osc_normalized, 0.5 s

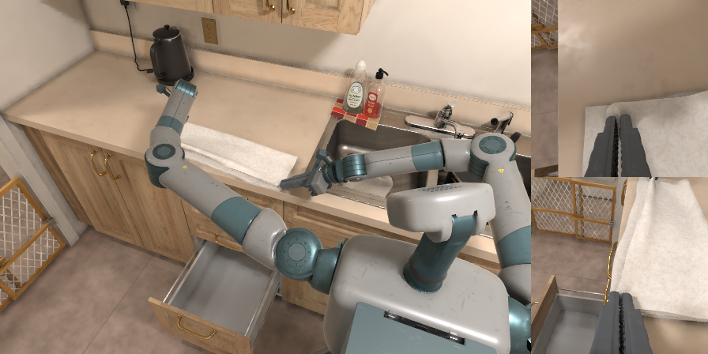R 428 404 942, 0 82 -58, 100 0 0, 3. L 499 914 942, 0 50 -87, 100 0 0, 5. Camera -374 130 1834, 65 28 -71, 38 -93 -2

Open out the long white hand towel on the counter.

[-0.019, -0.011, 0.072, 0.000, 0.000, 0.000, 0.44, -0.019, -0.007, 0.070, -0.002, 0.001, -0.004, 0.53]
